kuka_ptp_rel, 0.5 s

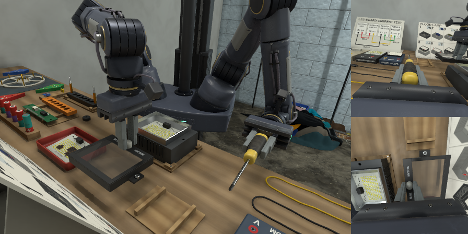R joints -14 66 39 49 -51 88 -25, 579 48 879, 0 0 -100, 94 -33 0, 19. L joints 3 41 -47 127 -51 -92 15, 494 324 876, 96 -26 -5, -26 -96 0, 29. Torso joints 405. Base. Camera 978 285 1163, -86 -27 -43, -32 94 5

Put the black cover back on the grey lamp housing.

R: PTP_REL {A1 -1.06, A2 -8.14, A3 1.72, A4 10.88, A5 3.09, A6 -0.36, A7 7.51}
R: GRIP(0.2)
L: PTP_REL {A1 0.03, A2 0.05, A3 0.02, A4 0.00, A5 0.01, A6 -0.05, A7 -0.03}
L: GRIP(0.1)
